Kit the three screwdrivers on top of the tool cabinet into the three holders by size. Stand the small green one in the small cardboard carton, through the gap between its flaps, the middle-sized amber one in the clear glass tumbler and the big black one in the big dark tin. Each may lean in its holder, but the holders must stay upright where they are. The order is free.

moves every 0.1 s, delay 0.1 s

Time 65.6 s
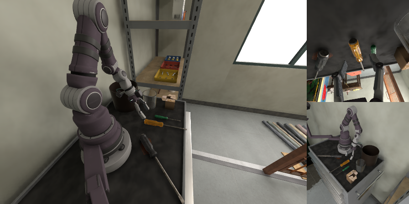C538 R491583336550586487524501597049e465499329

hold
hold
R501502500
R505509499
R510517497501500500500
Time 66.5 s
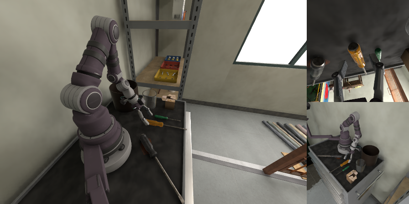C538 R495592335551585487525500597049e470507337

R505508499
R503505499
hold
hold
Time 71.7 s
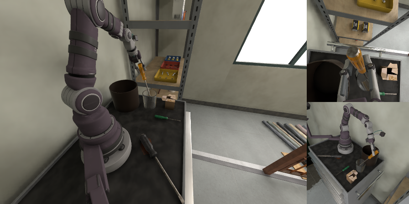C538 R484552387522586547595471509024e467494321

R504523492
R503516495
R502511496
hold
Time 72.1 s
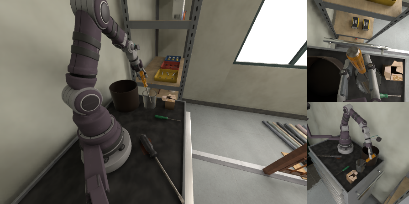C538 R486560384522586547595471509024e469495322

R500502499
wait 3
R500500500500500500527
hold
hold
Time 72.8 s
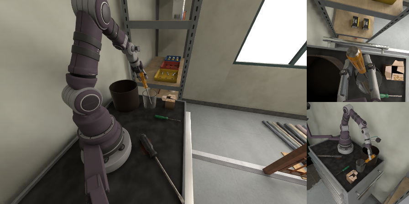C538 R486561384522586546595471509024e469495322

hold
hold
hold
hold
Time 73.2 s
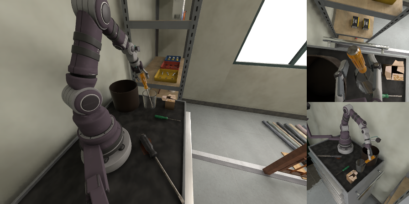C538 R486561384522586546595471509046e469495322

hold
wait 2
R498491497
R495482495
R492472492
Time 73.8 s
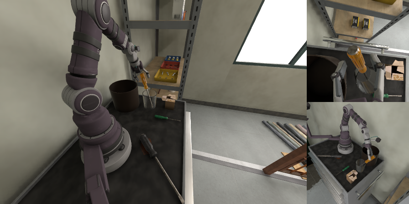C538 R485559383522586546595471509051e468494320

R491466488500500500485
R497465479499501498500
R506471470496500495500
R516494460487492485500
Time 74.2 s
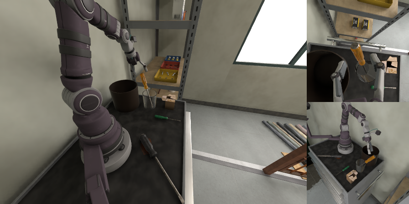C538 R483549379522586546595470509050e463491313

R523518454476481475500
R524539453467472470500
R523549456462468472500
R519554461458467477500
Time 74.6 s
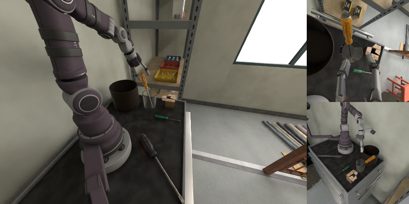C538 R490552364537587532581453535036e460490308

R517556465457468482500
R515555470457470487500
R514552475460472492500
R512543482466477496500
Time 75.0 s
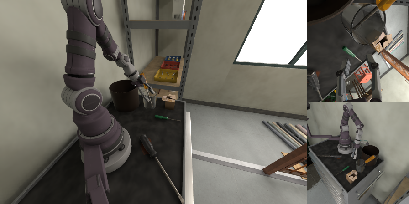C538 R496572351551586504547468582036e467495322

R510532489474483499500
R506518494485490500500
hold
hold
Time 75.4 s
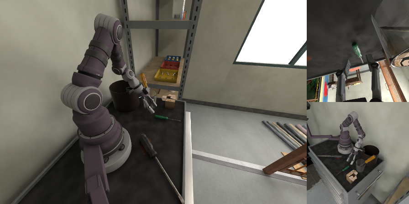C538 R500585346555583487525499597036e472505334

hold
R506509499499500499500
R512518497
R515523496
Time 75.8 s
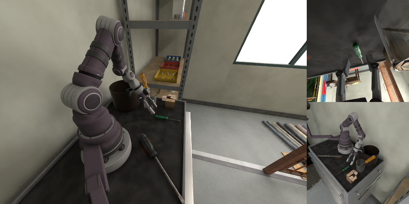C538 R501585346555582487524500597036e472506334

R514521497
R511517497
R509513497
R505509499
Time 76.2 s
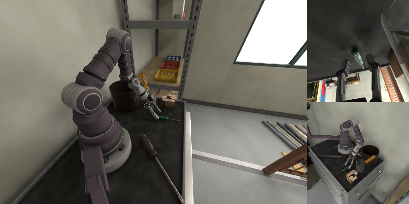C538 R506593345555582486524500597036e476512338

R503505500
hold
hold
hold
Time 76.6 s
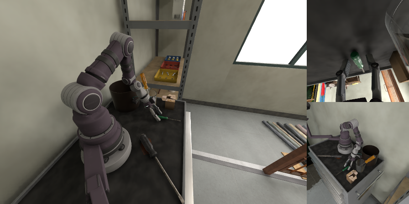C538 R507596345555582486524500597036e477514338

R500500500500500500464
hold
hold
hold
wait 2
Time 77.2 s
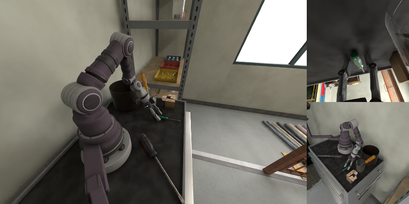C538 R507596345555582486524500597021e477514338

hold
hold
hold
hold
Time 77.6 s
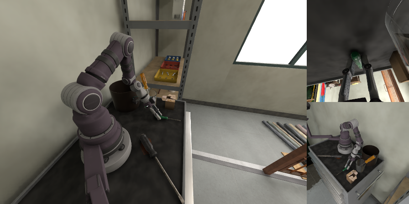C538 R507596345555582486524500597015e477514338

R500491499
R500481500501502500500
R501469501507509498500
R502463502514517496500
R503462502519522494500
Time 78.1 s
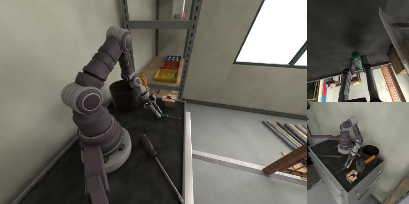C538 R507590345555582486528497596015e476509336

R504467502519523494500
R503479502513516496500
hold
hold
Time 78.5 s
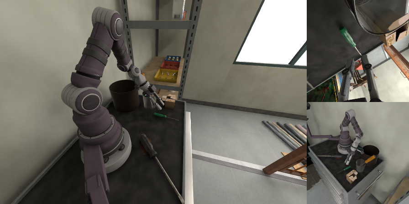C538 R508578345558581490550475583016e473501329

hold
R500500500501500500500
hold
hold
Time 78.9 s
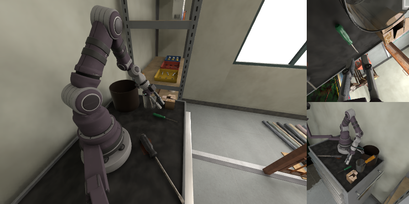C538 R508577346558581490551474582014e473501328

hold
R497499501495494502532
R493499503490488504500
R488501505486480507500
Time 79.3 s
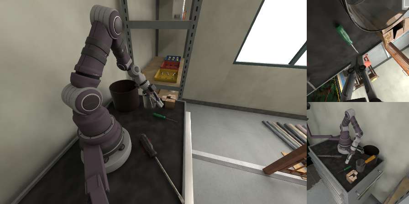C538 R508577346557582490548477585000e472500328

R486506505484476508500
R490513503486480507500
R496518501490488505500
R500514500
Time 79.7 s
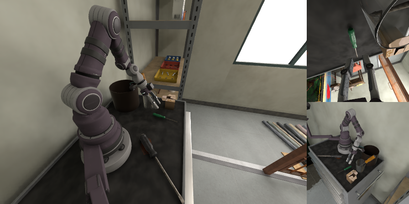C538 R504580347552584489526496596029e472502331

R500507500498498501500e506505503
hold
hold
hold
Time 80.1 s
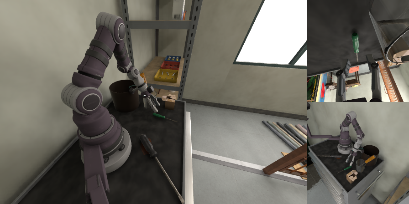C538 R504583347551585488523500597036e474504331

R503510500
R505520499
R506526498
R505525498500499500500
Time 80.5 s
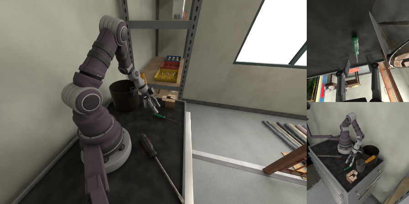C538 R505586347552585488524500597036e475506333

R504521499
R503516500
R502510500
R501505500
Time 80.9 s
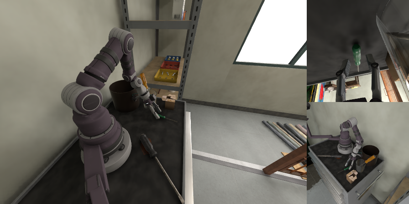C538 R506594347552585488523500597036e478512337

hold
R500501500
R500500500500500500464
R500500500
hold
